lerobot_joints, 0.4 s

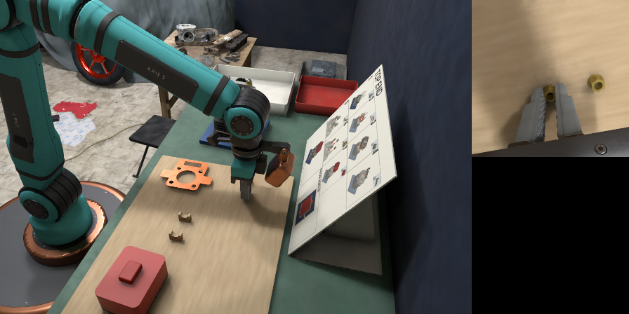R joints 21 5 111 0 64 -1, 632 -221 806, 0 0 -100, 34 94 0, 12. Camera 544 -861 1442, 8 77 -63, 100 -10 0
{"j1.pos": 21.2, "j2.pos": 4.8, "j3.pos": 110.8, "j4.pos": 0.2, "j5.pos": 63.9, "j6.pos": -1.5, "grip.pos": 11}

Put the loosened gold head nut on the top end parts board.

{"j1.pos": 21.2, "j2.pos": 4.9, "j3.pos": 110.8, "j4.pos": 0.2, "j5.pos": 63.9, "j6.pos": -1.5, "grip.pos": 24}
